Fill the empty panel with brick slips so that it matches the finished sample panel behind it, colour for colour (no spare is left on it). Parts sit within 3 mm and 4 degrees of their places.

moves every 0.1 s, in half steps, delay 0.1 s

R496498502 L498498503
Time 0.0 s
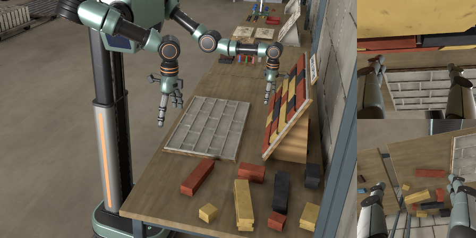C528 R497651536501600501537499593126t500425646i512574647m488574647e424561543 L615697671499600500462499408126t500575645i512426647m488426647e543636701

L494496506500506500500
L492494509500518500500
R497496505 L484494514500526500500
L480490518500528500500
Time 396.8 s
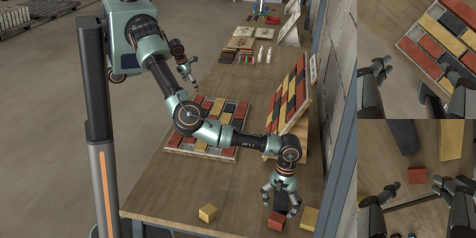C528 R589714489501600499583499445066t500458645i512541647m488540646e512639505 L521697707534591523541507409102t500560646i512441647m488441647e427669681

R498496503
hold
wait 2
R497506501
R496516502
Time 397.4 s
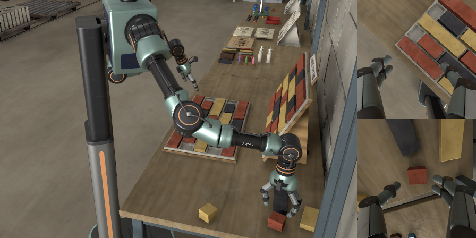C528 R589714489501600499583499445066t500458645i512541647m488540646e512639505 L521697707534591523541507409102t500560646i512441647m488441647e427669681

R498526503500498500500
R499532502
R499532502
R499528502
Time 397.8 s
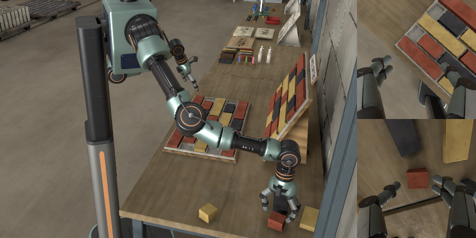C528 R589720489500600499584499446066t500458645i512541647m488540646e514641508 L521697707534591523541507409102t500560646i512441647m488441647e427669681

R496522502
R497512501
hold
hold
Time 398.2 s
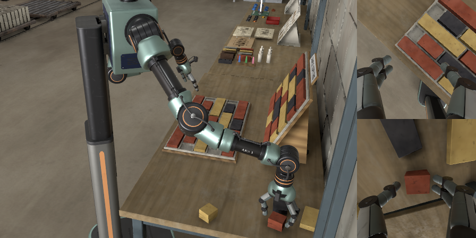C528 R589724489500600499584499446066t500458645i512541647m488540646e516643511 L521697707534591523541507409102t500560646i512441647m488441647e427669681

hold
Rt500509500i500492500m500492500
Rt500512500i500488500m500488500
Rt500512500i500488500m500488500
Rt500502500i500498500m500499500
Rt500511497i500492498m500492498
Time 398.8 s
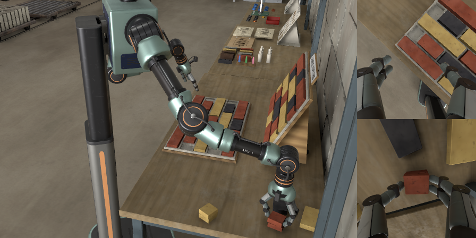C528 R589724489500600499584499446050t500466645i512534647m488533647e516643511 L521697707534591523541507409102t500560646i512441647m488441647e427669681

Rt500522494i500484496m500484496
Rt500529490i500478494m500477494
hold
Rt500528489i500476493m500476493
hold
Rt500528490
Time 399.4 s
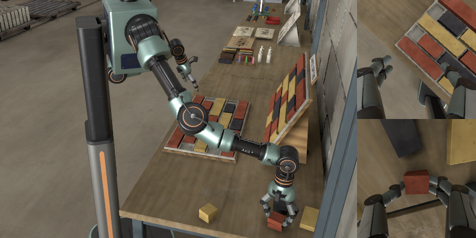C528 R589724489500600499584499446044t500470645i512531646m488531646e516643511 L521697707534591523541507409102t500560646i512441647m488441647e427669681

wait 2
R499484502
R498468503
R491452511
R483448525
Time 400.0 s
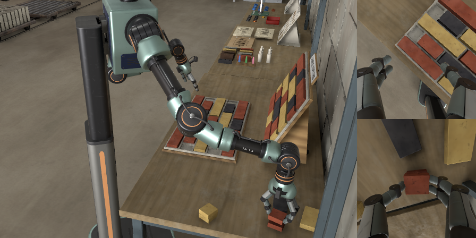C528 R589720490501600499584499446044t500470645i512531646m488531646e515642509 L521697707534591523541507409102t500560646i512441647m488441647e427669681

R470460552
R458478577
R452492595
R453496596500502500500
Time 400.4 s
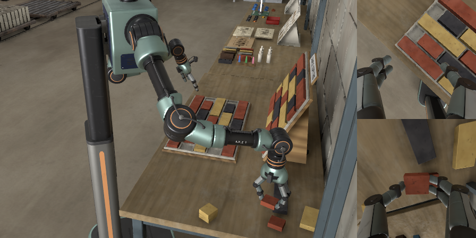C528 R582714502501600498584498446044t500470645i512531646m488531646e505641503 L521697707534591523541507409102t500560646i512441647m488441647e427669681

R453496593
R452496590502502501500
R452496590502502501500
R454498594
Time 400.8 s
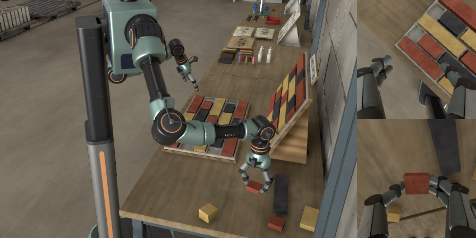C528 R573714521501600498583498445044t500470645i512531646m488531646e496645502 L521697707534591523541507409102t500560646i512441647m488441647e428669681

R456498595
R459498597502502501500
R471498597
R482498599500502500500
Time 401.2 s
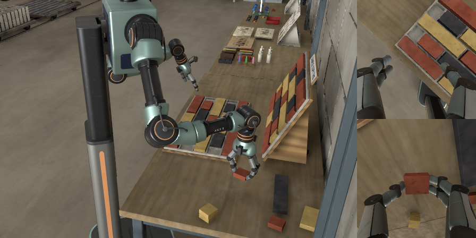C528 R564714541501600499583499444044t500470645i512531646m488531646e490654510 L521697707534591523541507409102t500560646i512441647m488441647e428669681

R499496586
R510496572
R516498550
R517500534500502500500
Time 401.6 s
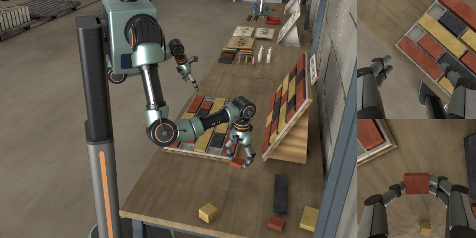C528 R564714556501600499582498443044t500470645i512531646m488531646e490665529 L521697707534591523541507409102t500560646i512441647m488441647e428669681

R509500515
hold
hold
R497498501
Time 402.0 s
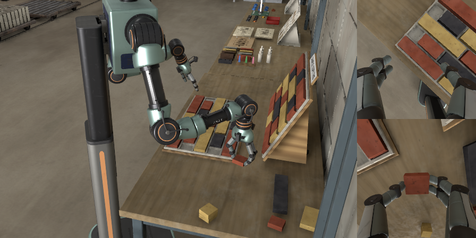C528 R567714561501600498582499442044t500470645i512531646m488531646e492666536 L521697707534591523541507409102t500560646i512441647m488441647e427669681

hold
B501502503
B503507514
B506515529
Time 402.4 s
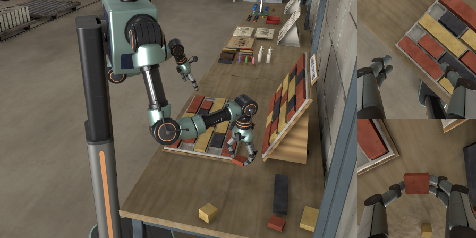C528 R567714562501600499582499443044t500470645i512531646m488531646e492667536 L520697708534591523541508409102t500560646i512441647m488441647e427669681

B508523544
B511529556
B512534566
B513537572
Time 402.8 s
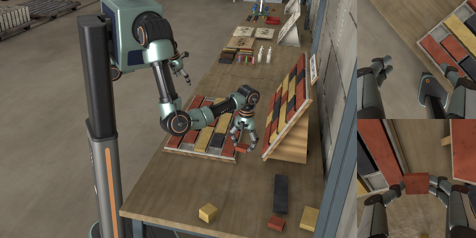C528 R573714590501600499589499455044t500470645i512531646m488531646e501667552 L507697728531591527553508416102t500560646i512441647m488441647e420669688

B513539574
B514539575
B513536571
B511531563
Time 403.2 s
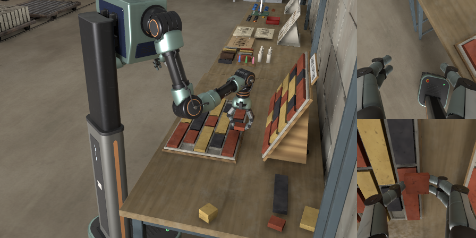C528 R575714635501600499597499475043t500470645i512531646m488531646e513667581 L481697756524591533570507429102t500560646i512441647m488441647e405669698

B509525550
B507519538
B504512523
hold
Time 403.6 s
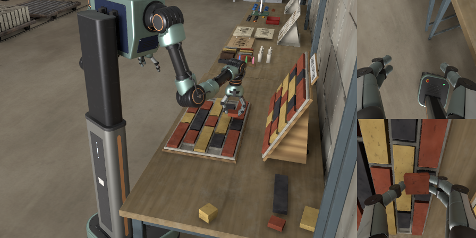C528 R571714664502600499599498488043t500470645i512531646m488531646e518667604 L461697771520591536579507439102t500560646i512441647m488441647e392669703

hold
R503500495502500501500
hold
hold
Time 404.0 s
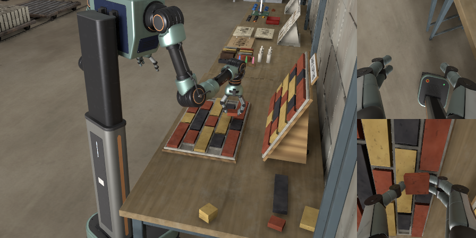C528 R571714664501600499599499489043t500470645i512531646m488531646e518666606 L461697770519591536579507440102t500560646i512441647m488441647e391669703

R496496502
hold
hold
hold
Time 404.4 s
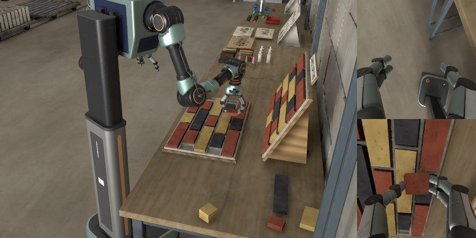C528 R571714664501600499599499489043t500470645i512531646m488531646e518666606 L461697771519591536579507440102t500560646i512441647m488441647e391669703

hold
R501498514500502500500
R504498533500504500500
R505496553500506500500
